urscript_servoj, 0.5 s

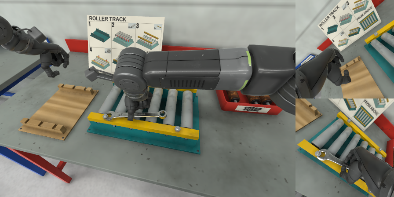R joints 114 -1 -95 91 84 -80 91, 434 139 79, -30 6 -95, 95 7 -30, 4, tips 19 33 107, 18 59 107, 6 45 63, -10 43 56, -22 41 51. L joints 139 77 -113 100 86 -69 25, 520 429 172, 0 0 -100, -100 -1 0, 17, tips 17 -24 107, 17 -70 108, 7 -43 74, -10 -40 66, -21 -39 59. Torso joints 181. Base. Camera 162 21 456, 69 16 -71, 20 -98 -3
servoj([1.9814, -0.0139, -1.6643, 1.5917, 1.4643, -1.3920, 1.5962]) # right
rq_move(243) # right
set_thumb([0.019, 0.033, 0.107]) # right
set_index([0.018, 0.059, 0.107]) # right
set_middle([0.006, 0.045, 0.063]) # right
set_ring([-0.010, 0.043, 0.056]) # right
set_little([-0.022, 0.041, 0.051]) # right
servoj([2.4189, 1.3357, -1.9776, 1.7485, 1.5032, -1.2037, 0.4297]) # left
rq_move(209) # left
set_thumb([0.017, -0.024, 0.107]) # left
set_index([0.017, -0.070, 0.108]) # left
set_middle([0.007, -0.043, 0.074]) # left
set_ring([-0.010, -0.040, 0.066]) # left
set_little([-0.021, -0.039, 0.059]) # left
set_torso([0.181])
set_base([0.000, 0.000, 0.0000])

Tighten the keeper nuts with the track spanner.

servoj([1.9708, -0.0290, -1.6480, 1.5811, 1.4518, -1.4088, 1.5992]) # right
rq_move(255) # right
set_thumb([0.018, 0.039, 0.103]) # right
set_index([0.019, 0.055, 0.106]) # right
servoj([2.4225, 1.3359, -1.9756, 1.7484, 1.5044, -1.2075, 0.4292]) # left
rq_move(207) # left
set_thumb([0.018, -0.025, 0.107]) # left
set_middle([0.007, -0.043, 0.075]) # left
set_ring([-0.010, -0.041, 0.065]) # left
set_torso([0.180])
